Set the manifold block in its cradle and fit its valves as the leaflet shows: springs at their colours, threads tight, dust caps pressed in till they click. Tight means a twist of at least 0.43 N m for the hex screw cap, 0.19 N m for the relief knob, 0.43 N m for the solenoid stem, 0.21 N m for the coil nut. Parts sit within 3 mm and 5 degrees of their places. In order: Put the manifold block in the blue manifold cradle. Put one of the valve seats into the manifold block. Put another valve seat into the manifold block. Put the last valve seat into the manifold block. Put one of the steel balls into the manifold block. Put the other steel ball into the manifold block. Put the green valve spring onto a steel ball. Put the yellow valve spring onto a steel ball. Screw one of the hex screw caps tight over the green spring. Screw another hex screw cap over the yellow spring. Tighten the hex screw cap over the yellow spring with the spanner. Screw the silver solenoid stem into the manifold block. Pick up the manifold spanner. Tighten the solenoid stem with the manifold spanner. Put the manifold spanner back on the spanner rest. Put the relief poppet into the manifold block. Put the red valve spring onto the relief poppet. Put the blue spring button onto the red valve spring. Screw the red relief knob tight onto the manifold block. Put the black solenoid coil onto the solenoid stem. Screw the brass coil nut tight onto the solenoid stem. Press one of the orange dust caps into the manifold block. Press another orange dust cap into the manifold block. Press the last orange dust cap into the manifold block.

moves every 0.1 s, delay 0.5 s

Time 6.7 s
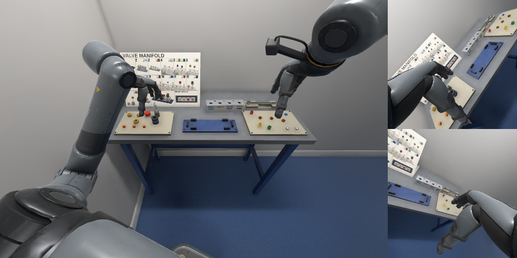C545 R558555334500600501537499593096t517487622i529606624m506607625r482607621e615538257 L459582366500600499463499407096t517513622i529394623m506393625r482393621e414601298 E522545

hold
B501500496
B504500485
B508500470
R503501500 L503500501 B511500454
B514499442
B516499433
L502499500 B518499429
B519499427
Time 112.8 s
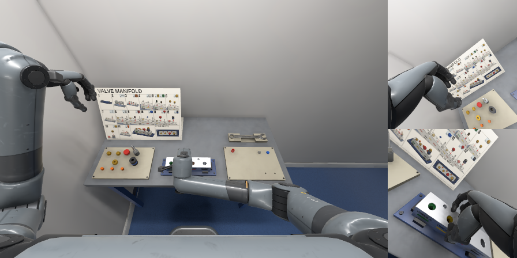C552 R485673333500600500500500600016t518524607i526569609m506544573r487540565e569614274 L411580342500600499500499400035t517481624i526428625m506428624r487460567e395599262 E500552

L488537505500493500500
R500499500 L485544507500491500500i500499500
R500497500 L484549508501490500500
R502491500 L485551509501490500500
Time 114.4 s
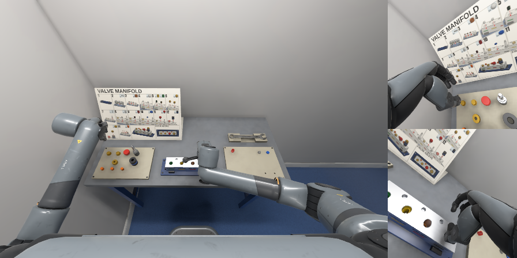C552 R512666340500600500499500600016t518524607i526569609m506544575r487540566e589607271 L391642352501600499542499409031t517477624i526429625m506430625r487460567e403611242 E500552

R550504525e515482499
R548505528e510484503 L500501500
R547505532
R546505533
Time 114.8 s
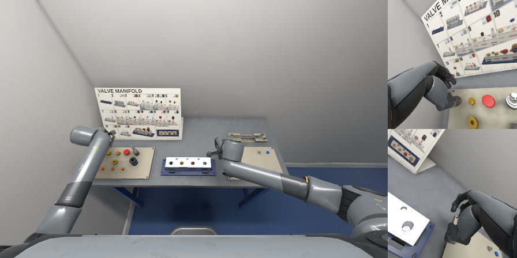C552 R535666347500600500499500600016t518524607i526569609m506544575r487540566e604598266 L387662354500600499550499413031t517477624i526429625m506430625r487460567e408614243 E500552

R546506532
R545506531
R543505530
R536504526
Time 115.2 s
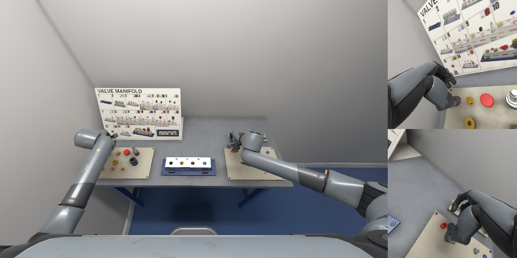C552 R554668356500600500499500600016t518524607i526569609m506544575r487540566e610591266 L387665354500600500550500413031t517477624i526429625m506430625r487460567e409615244 E500552

R528503520
R518502512
hold
R501499500
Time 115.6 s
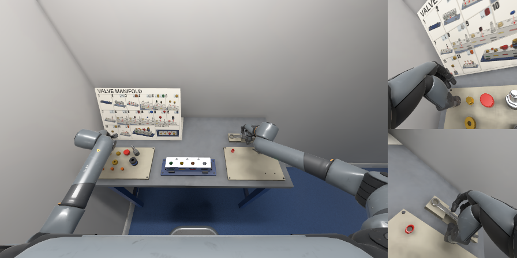C552 R577671372500600500499500600016t518524607i526569609m506544575r487540566e610587271 L387666354500600500550500413031t517477624i526429625m506430625r487460567e409615244 E500552

hold
hold
hold
hold
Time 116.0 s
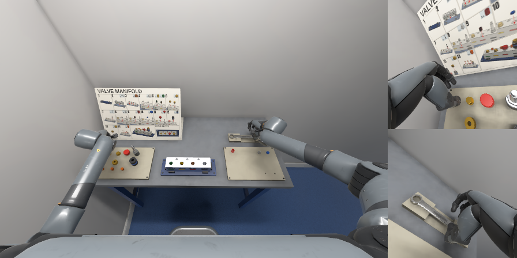C552 R587672380500600500499500600016t518524607i526569609m506544575r487540566e608585276 L387666354500600500550500413031t517477624i526429625m506430625r487460567e409615243 E500552

hold
R499500500
R499501499
hold
R500500500
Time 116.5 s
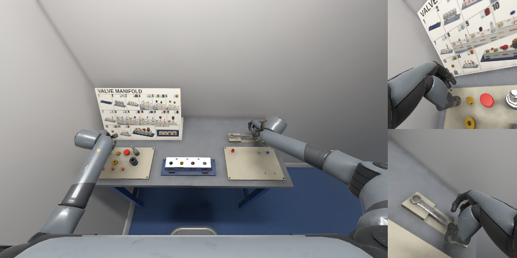C552 R587672380500600500499500600016t518524607i526569609m506544575r487540566e608585276 L387666354500600500550500413031t517477624i526429625m506430625r487460567e409615244 E500552

hold
hold
L502507499
L504515498
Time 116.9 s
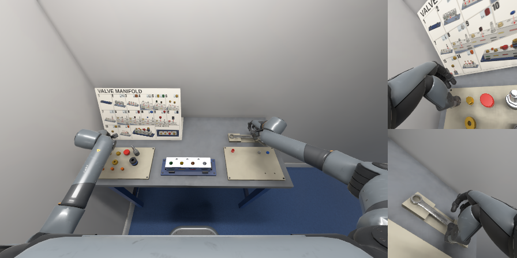C552 R587672379500600500499500600016t518524607i526569609m506544575r487540566e608585276 L387666354500600500550500413031t517477624i526429625m506430625r487460567e409615244 E500552

L507524496
L508528495
L507529495
L504526497
L502519499
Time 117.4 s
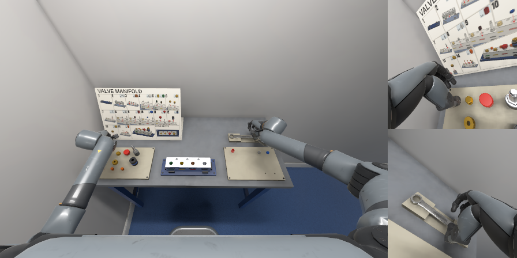C552 R587672379500600500499500600016t518524607i526569609m506544575r487540566e608585276 L388668354500600500550500413031t517477624i526429625m506430625r487460567e410615244 E500552

L501513499
L500507500
L500502500
hold
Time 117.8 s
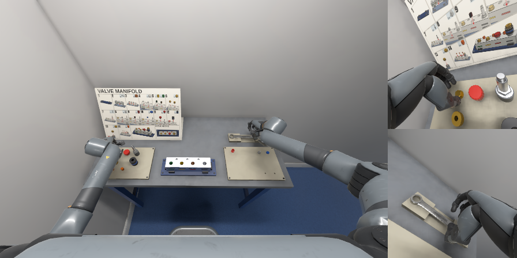C552 R587672379500600500499500600016t518524607i526569609m506544575r487540566e608585276 L391679352500600499550500413031t517477624i526429625m506430625r487460567e413617243 E500552

hold
L500501500
hold
L500501500
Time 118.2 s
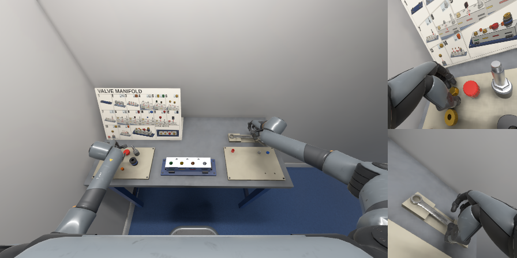C552 R587672379500600500499500600016t518524607i526569609m506544575r487540566e608585276 L391684352500600500550500413031t517477624i526429625m506430625r487460567e415618244 E500552

hold
hold
hold
L500501500
hold
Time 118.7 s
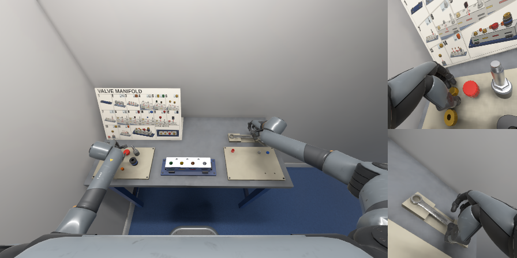C552 R587672379500600500499500600016t518524607i526569609m506544575r487540566e608585276 L391684352500600500550500413031t517477624i526429625m506430625r487460567e415618244 E500552

L500501500
hold
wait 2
L500501500
L500502500
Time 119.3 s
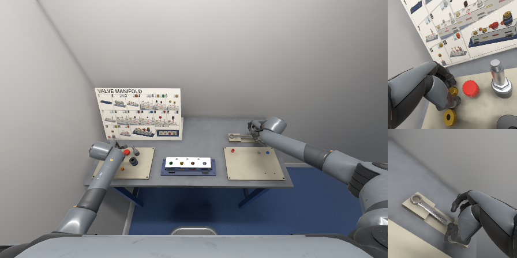C552 R587672379500600500499500600016t518524607i526569609m506544575r487540566e608585276 L391685352500600500550500413031t517477624i526429625m506430625r487460567e415618244 E500552

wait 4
L498500501
L496500501
hold
hold
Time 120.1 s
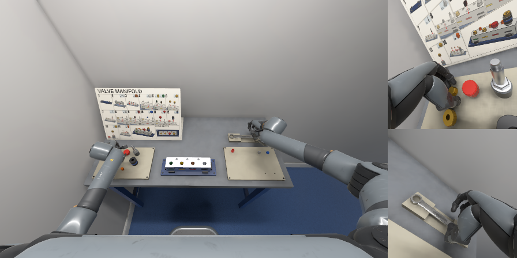C552 R587672380500600500499500600016t518524607i526569609m506544575r487540566e608585276 L391685352500600500550500413031t517477623i526429625m506430625r487460567e415618244 E500552

hold
L500500500t500494500i499506500m500505500
Lt500489500i499512500m500511500
Lt500496499i500502499m500502499
Lt501490497i500505498m500504498r500500498
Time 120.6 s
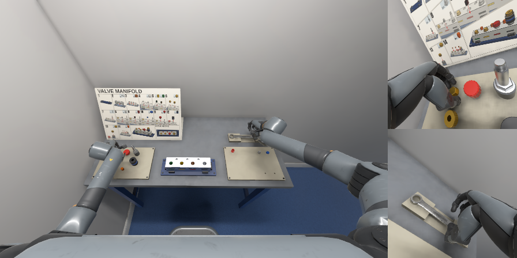C552 R587672379500600500499500600016t518524607i526569609m506544575r487540566e608585276 L390685352500600500550500413031t517477624i526429625m506430625r487460567e415618245 E500552

Lt501484495i499507497m500507497r500500497
Lt502482495i499510498m500510498r500500497
Lt501484495m500509497r500500497
Lr500500497
Lr500500497
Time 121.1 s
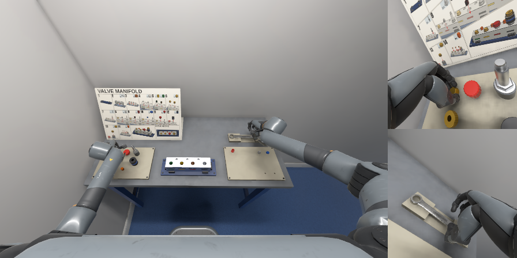C552 R587672379500600500499500600016t518524607i526569609m506544575r487540566e608585276 L390685352500600500550500413016t517470623i525437625m506437624r487460567e415618245 E500552

Lr500500497
hold
Lr500499497
hold
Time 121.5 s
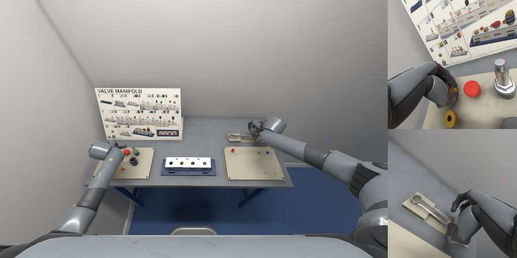C552 R587672380500600500499500600016t518524607i526569609m506544575r487540566e608585276 L390685352500600500550500413011t517466622i525439624m506437624r487459563e415618245 E500552

hold
Lm500509496r500499499
L500497500
L500492500
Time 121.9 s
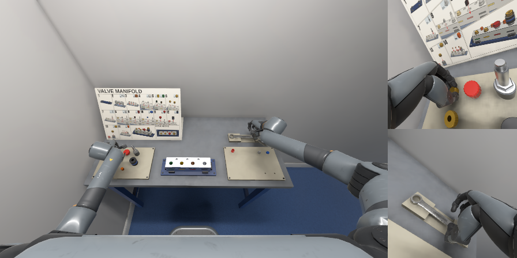C552 R587672379500600500499500600016t518524607i526569609m506544575r487540566e608585276 L390685352500600500550500413011t517466622i525439624m506437624r487459560e415618245 E500552

L500486501
L500482500
L500474500
L500464500
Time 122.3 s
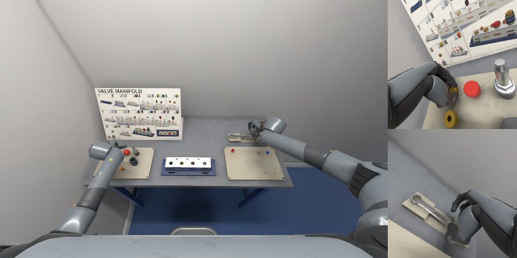C552 R587672379500600500499500600016t518524607i526569609m506544575r487540566e608585276 L390685352500600500550500413011t517466622i525439624m506437624r487458557e415618245 E500552

L503456499e489496494
L508452496e490496493
L520459492e497499491
L535475487
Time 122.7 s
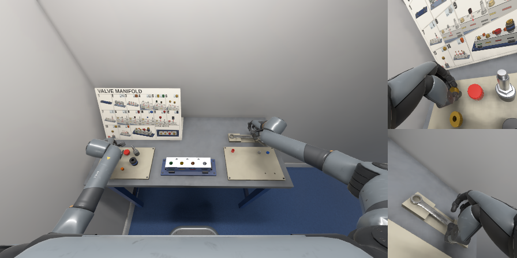C552 R587672379500600500499500600016t518524607i526569609m506544575r487540566e608585276 L390679352500600500550500413011t517466622i525439624m506437624r486458557e414617243 E500552

L546490482
L550498481
L550502480
L550503481
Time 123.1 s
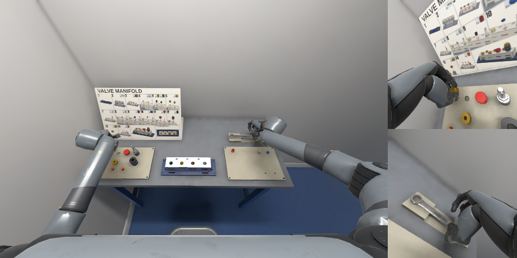C552 R587672379500600500499500600016t518524607i526569609m506544575r487540566e608585276 L392662352500600500550500413011t517466622i525439624m506437624r486458557e411616241 E500552

L550503481
L550503482500499500500e518505488
L550504484500498500500
L551506487500497499500
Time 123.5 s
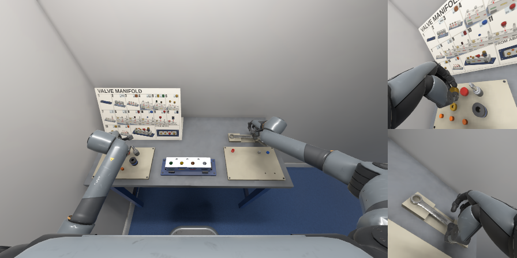C552 R587672379500600500499500600016t518524607i526569609m506544575r487540566e608585276 L409655345500600500550500413011t517466622i525439624m506437624r486458557e416618234 E500552

L552508491499495499500e518504504
L553509494499493500500e511503514
L551510497500492500500e506503523
L548510500500491499500e504503528
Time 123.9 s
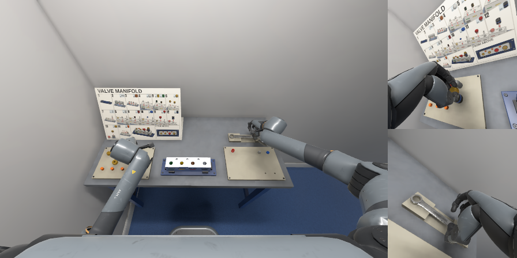C552 R587672379500600500499500600016t518524607i526569609m506544575r487540566e608585276 L434657336499600500551501414011t517466622i525439624m506437624r486458557e425621228 E500552

Re501497502 L538510500500492499500e506501526
L526510500499495499500e503500520
L514508500499497500500e500499513
L505505500500499500500e499499506
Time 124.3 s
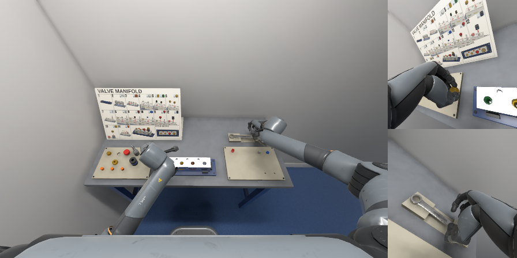C552 R587672380500600500499500600016t518524607i526569609m506544575r487540566e608585276 L453660332500600500557500418011t517466622i525439624m506437624r486458557e432623230 E500552

L501503500
L499502500
hold
hold
